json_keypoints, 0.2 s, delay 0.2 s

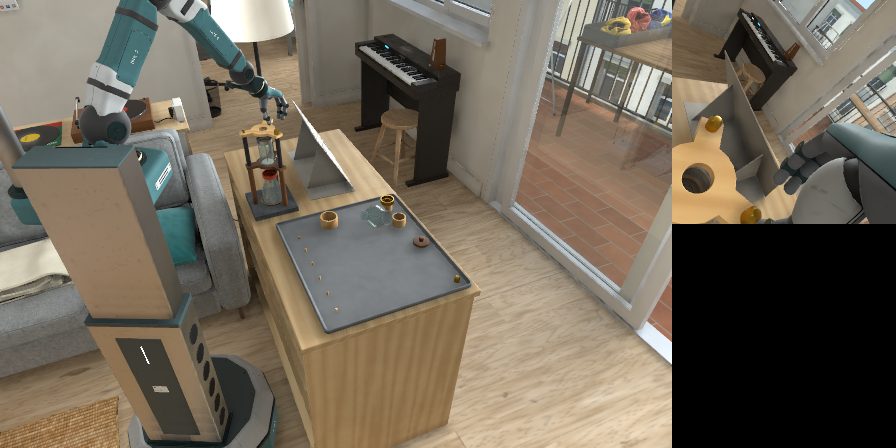R 520 -325 393, 3 -2 -100, 80 -60 3, 36, tips 15 21 124, 21 72 125, 4 73 125. Base. Camera -968 -638 1094, 79 6 -62, 5 -100 -4
{"arm": {"points": [517.1, -322.6, 513.0, 497.9, -308.2, 392.1, 543.0, -341.9, 394.0], "thumb": [14.6, 21.1, 124.1], "index": [21.0, 72.1, 125.1], "middle": [4.4, 72.8, 125.3]}, "base": [0.0, 0.0, 0.000]}

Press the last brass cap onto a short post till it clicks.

{"arm": {"points": [517.5, -322.6, 516.2, 497.8, -308.2, 395.3, 543.1, -342.0, 397.1], "thumb": [14.7, 20.8, 124.2], "index": [20.9, 72.1, 125.1], "middle": [4.4, 72.8, 125.2]}, "base": [-0.4, 0.0, 0.000]}
